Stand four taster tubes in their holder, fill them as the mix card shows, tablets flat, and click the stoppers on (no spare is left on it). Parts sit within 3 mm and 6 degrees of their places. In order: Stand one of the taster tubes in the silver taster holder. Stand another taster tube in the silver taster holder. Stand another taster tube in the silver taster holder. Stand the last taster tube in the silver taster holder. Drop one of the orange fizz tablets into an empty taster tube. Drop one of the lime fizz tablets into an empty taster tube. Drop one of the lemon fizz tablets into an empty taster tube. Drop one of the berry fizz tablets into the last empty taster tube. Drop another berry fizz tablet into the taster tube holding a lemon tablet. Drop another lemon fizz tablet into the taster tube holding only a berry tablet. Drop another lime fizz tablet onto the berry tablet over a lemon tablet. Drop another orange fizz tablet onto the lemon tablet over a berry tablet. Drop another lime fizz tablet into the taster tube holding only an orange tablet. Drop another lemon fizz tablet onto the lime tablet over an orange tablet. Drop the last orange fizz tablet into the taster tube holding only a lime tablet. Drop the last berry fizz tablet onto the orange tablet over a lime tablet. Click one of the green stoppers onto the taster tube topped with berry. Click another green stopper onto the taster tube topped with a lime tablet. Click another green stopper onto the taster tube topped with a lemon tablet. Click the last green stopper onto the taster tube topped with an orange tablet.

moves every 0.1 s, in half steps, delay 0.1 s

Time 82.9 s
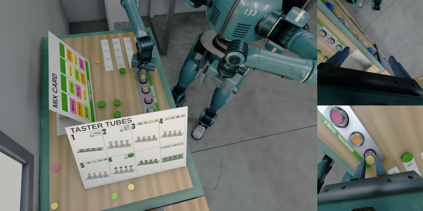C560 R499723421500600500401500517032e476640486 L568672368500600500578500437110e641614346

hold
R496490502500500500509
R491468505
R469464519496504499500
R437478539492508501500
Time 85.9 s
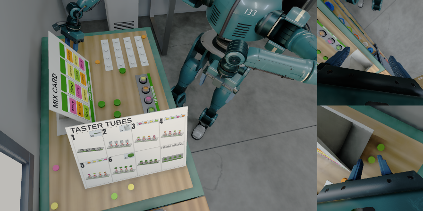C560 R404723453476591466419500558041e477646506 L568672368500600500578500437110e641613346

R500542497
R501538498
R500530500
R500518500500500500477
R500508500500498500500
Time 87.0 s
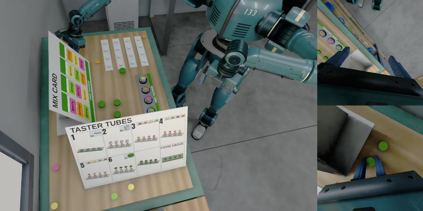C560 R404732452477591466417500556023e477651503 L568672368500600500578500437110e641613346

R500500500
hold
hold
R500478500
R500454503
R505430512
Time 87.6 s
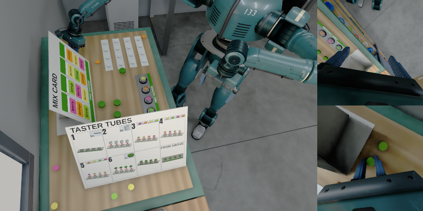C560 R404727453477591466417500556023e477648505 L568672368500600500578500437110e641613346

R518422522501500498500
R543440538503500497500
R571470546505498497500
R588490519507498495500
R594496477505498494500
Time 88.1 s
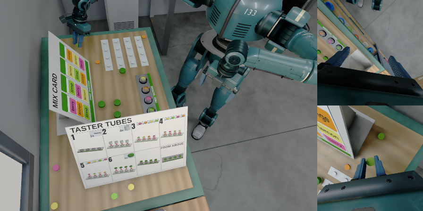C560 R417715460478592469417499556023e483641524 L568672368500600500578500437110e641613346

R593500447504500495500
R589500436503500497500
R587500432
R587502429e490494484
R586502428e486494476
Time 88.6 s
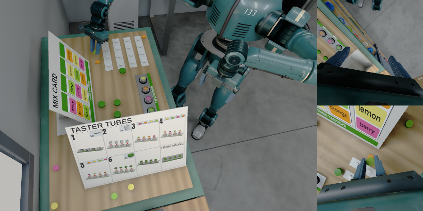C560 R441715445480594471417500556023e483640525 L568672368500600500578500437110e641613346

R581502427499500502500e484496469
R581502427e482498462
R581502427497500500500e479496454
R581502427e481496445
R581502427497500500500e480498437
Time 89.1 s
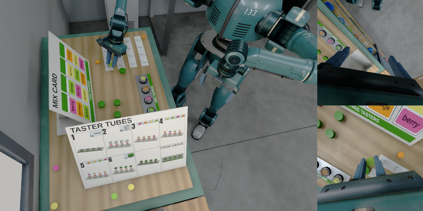C560 R463715426479593470417500556023e479639513 L568672368500600500578500437110e641613346

R581504427e481500432
R583504428497500500500e484498425
R581504430497500500500
R580502428497500503500
R580502428
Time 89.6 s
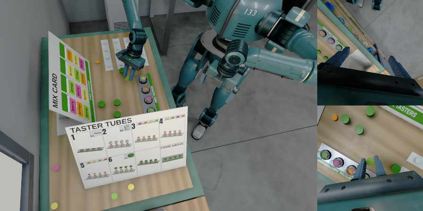C560 R484716408478592468417500556023e475640493 L568672368500600500578500437110e641613346

R581502427497500500500
R580502428497500500500e511506402
R573504433e516506409
R554514451499500502500e516514430
R533524470e512518458
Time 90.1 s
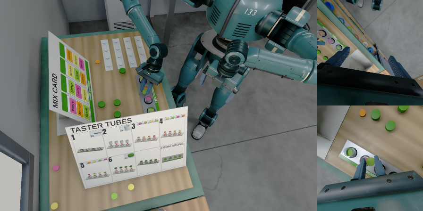C560 R504718391477591467417500556023e479643469 L568672368500600500578500437110e640613346

R515518489e507510479
hold
hold
hold
R500502500
R502504501
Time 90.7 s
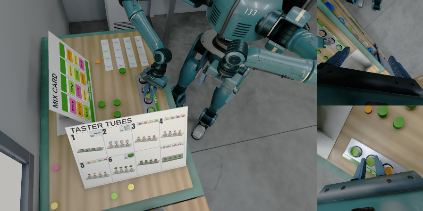C560 R506720389477591466417500556023e480644467 L568672368500600500578500437110e641613346

R502508501
R502510501
hold
hold
hold
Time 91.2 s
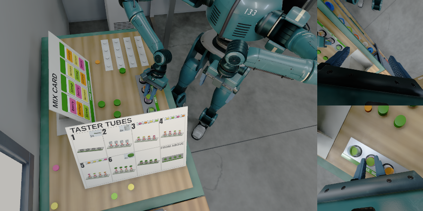C560 R506722389477591466417500556023e480645466 L568672368500600500578500437110e641613346

R500500500500500500515
R500502500500500500509
hold
hold
R496492505500502500508
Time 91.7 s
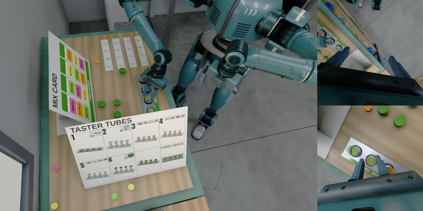C560 R506722389477591466417500556032e480645466 L568672368500600500578500437110e641613346

R486478514501506498500
R467472530504516495500
R445478548508524494500
R431490562509530492500
R424496567510534490500e488486565
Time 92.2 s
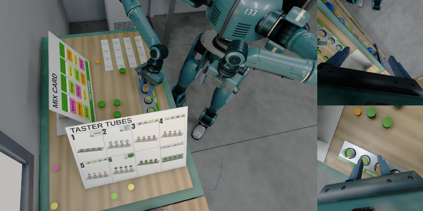C560 R498717397476593473425500566040e477642477 L568672368500600500578500437110e641613346

R424500567509534489500e492486563
R424500567509534489500
R424500567509534489500
R424500567506534489500
R425500565506532489500
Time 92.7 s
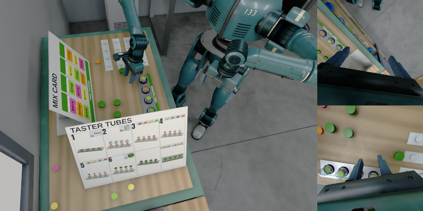C560 R477717414479597487449500586040e475640493 L568672368500600500578500437110e641613346

R426500568507532488500
R426500568506534487500
R426502568503534487500e505496541
R424502567502534488500
R422500566502534488500
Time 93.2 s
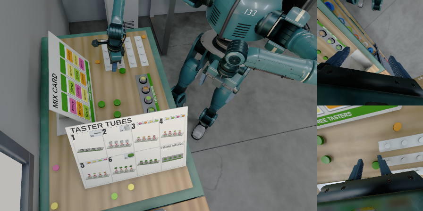C560 R457717432489599497478501597040e477640505 L568672368500600500578500437110e641613346

R424506567503532487500
R427512564503532487500
R440520554500526490500
R461528535499518494500
R479526519500510497500
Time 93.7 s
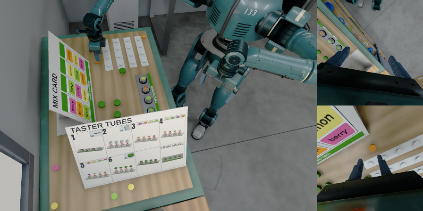C560 R439720447499600500505501600040e477643508 L568672368500600500578500437110e641613346

hold
hold
hold
R500500500
R500510500
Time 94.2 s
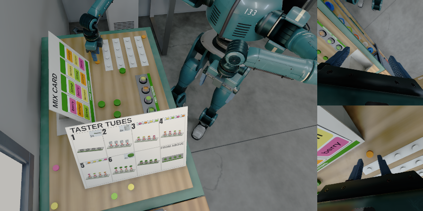C560 R437723448500600500508500600040e477643507 L568672368500600500578500437110e641613346

R501526498
R501538498
R498540499
R500532500
R500522500
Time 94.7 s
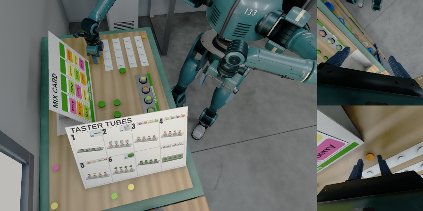C560 R437730448500600500508500600040e477646505 L568672368500600500578500437110e641613346

R500514500500498500478
R500506500500496500500
R500502500500494500500
hold
hold
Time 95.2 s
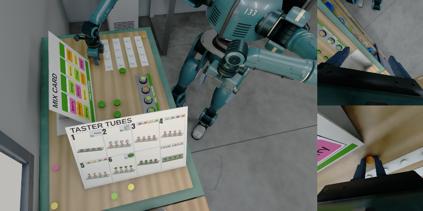C560 R437733448500600500504500600024e477647504 L568672368500600500578500437110e641613346

hold
R500498500502500501494
hold
R500500500500500500500
hold
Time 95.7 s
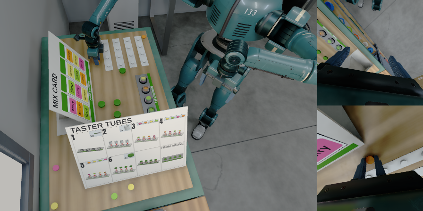C560 R437733448499600500504500600023e477647504 L568672368500600500578500437110e641613346

R500498500
R501478498
R508456496
R529438487e504470524
R552434475e503472521
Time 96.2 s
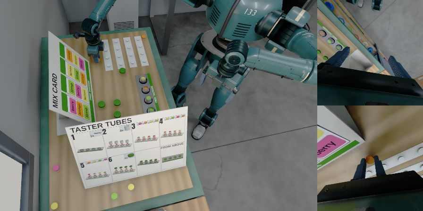C560 R440725447499600500504500600023e477644507 L568672368500600500578500437110e641613346

R575450463e503478515
R590470457
R595486457
R598494454
R598500454
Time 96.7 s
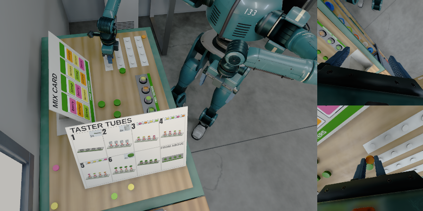C560 R463717437499600500504500600023e477641507 L568672368500600500578500437110e641613346

R598500454
R598502454e492498460
R598502454498500499500e493496452
R595504454e495502444
R590508457e496502439
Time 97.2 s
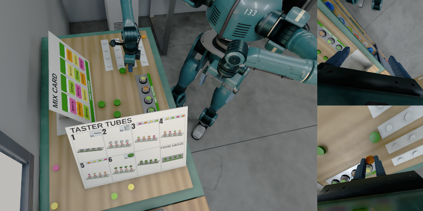C560 R489717425499600500505500600023e476641496 L568672368500600500578500437110e641613346

R569516466e498506449
R548518477
R525512489
hold
hold
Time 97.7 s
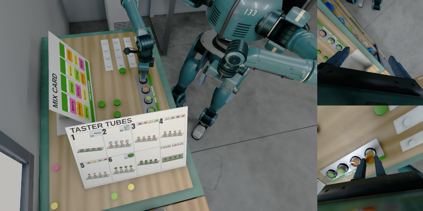C560 R500720420500600499504501600023e476642488 L568672368500600500578500437110e641613346

hold
R499504502
R499510502
R499512502
R502510501
R502506501
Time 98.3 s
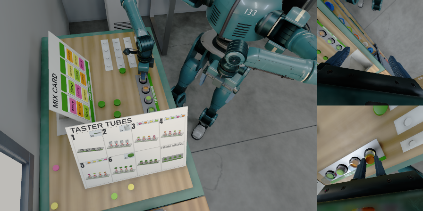C560 R500722420500600500504500600023e476643488 L568672368500600500578500437110e641613346

hold
hold
R498500499501500498515
R498500499501500498509
hold
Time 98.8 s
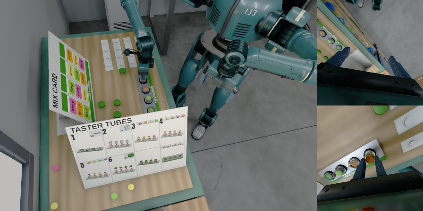C560 R500723420500600500504500600032e476643487 L568672368500600500578500437110e641613346

hold
R502492501500500500508 L499502507
R500478500 L499508520
R500466500 L496514536
R500464500 L495518550
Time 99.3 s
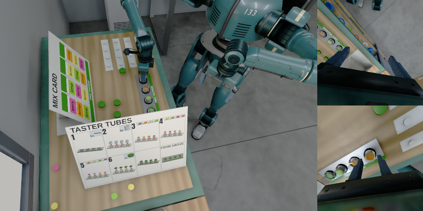C560 R500720420500600500505500600040e476642488 L568673371500600500578500438110e639613346

R500472500 L494518552
R500486500 L494516542
L497510526
hold
L500502503
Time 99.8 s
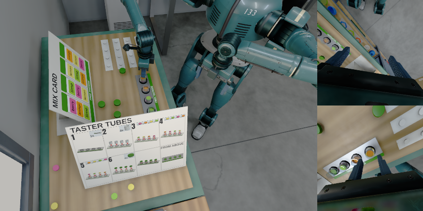C560 R500715420500600500504500600040e475640489 L567677381500600500578500437110e633613347

hold
hold
B500501498
B501504492
B501508483
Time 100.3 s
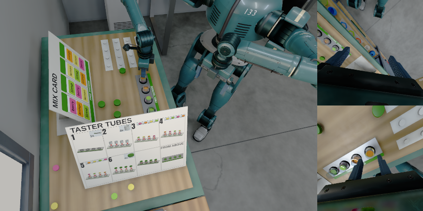C560 R500715421500600500505500600040e476640490 L566677381500600500577500437110e633613346

B501512474
B502516465
B503520457
B503524449
B504527442
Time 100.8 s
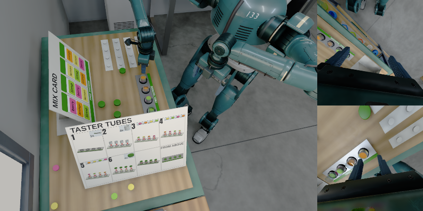C560 R501715429500600500519500598040e487640500 L561677380500600500568500427110e623613337

B505529435
B505532430
L498500499 B505534425
B506536422
B507537418
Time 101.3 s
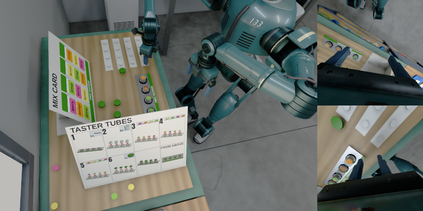C560 R506715444500600500544500590040e511640516 L552677381500600500547500412110e599613323

B507538417
B506538415
B506538416
B506538417
B506537419
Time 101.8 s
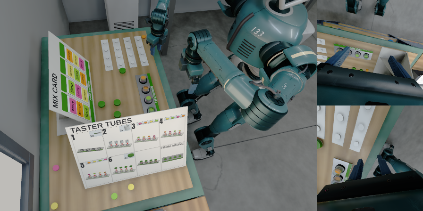C560 R516715459500600500569500572040e543640526 L541677385500600500518500402110e569613316

B506536422
B506534426
B505531431
B504529437
B504526444
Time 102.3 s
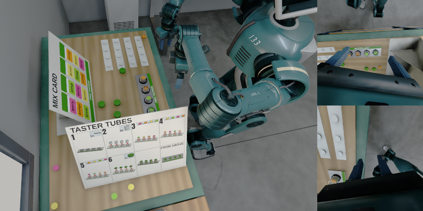C560 R529715469500600500586500552040e572640527 L533677391500600500491500400110e542613317

B503522451
B503519458
B502515467
B501511476
B500507485
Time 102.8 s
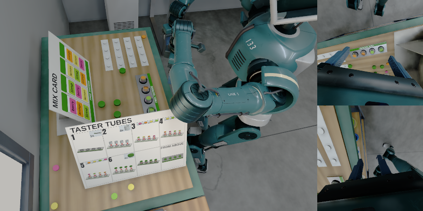C560 R536715472500600500592500539040e588640524 L529677395500600500477500403110e528613320

hold
hold
hold
hold
hold
L493488481500494500460
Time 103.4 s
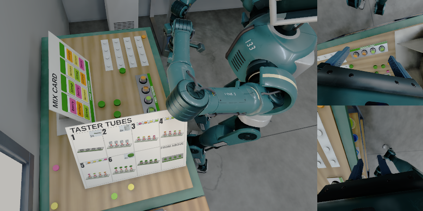C560 R537715473500600500592500538040e589640524 L529677395500600500476500403110e527613320

L485474459500488500460
L477460433500484500460
L471450416501480502460
L469446408500476500460
L469448406498474501461e550500423
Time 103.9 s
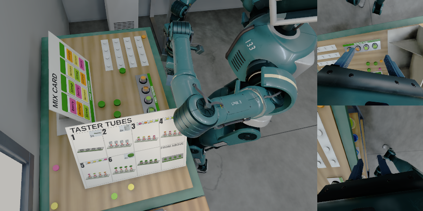C560 R537715473500600500592500538040e589640524 L524668380499600501489500401075e535614303

L465452404498474501500e552502429
L464458402498476501500
L465464399500476500500
L463470400498474501500
L463478398498472501500
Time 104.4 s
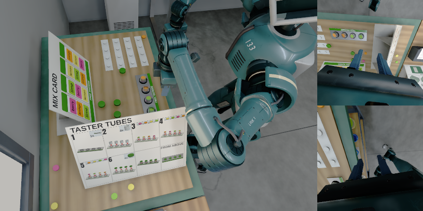C560 R537715473500600500592500538040e589640524 L516657354499600501512501401041e548618286

L460488397498472501500
L457504396498472501500e538528464
L456520399498470501500e536524469
L456536403498470501500e528530475
L454550409498472501500e522530481
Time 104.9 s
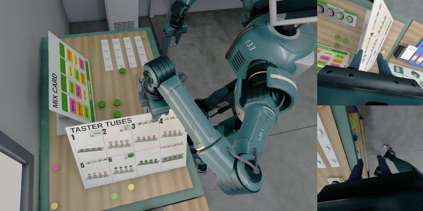C560 R537715473500600500592500538040e589640524 L506657327499600500538500407041e558626277

L456564417498472501500
L456572426500472500500
L456580430500472500500
L456584435498472501500
L455586439498474501500
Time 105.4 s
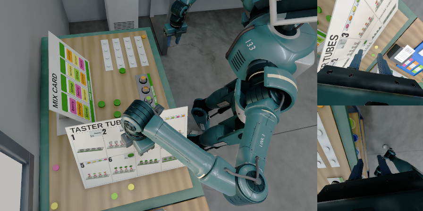C560 R537715473500600500592500538040e589640524 L494675306500600500560500420041e562632274

L458588445500474500500
L457590447500474500500
L457590447500474500500
L459590446501474502500
L460590448499474503500
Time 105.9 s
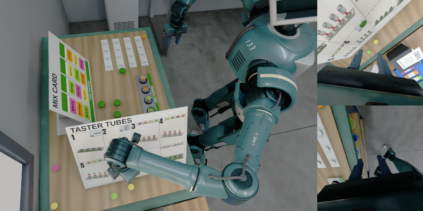C560 R537715473500600500592500538040e589640524 L484698291501600500577499437041e556635277

L461592450498476501500e457510531
L464588457500478500500
L475574472501486502500
L488558488501494502500
L496532500
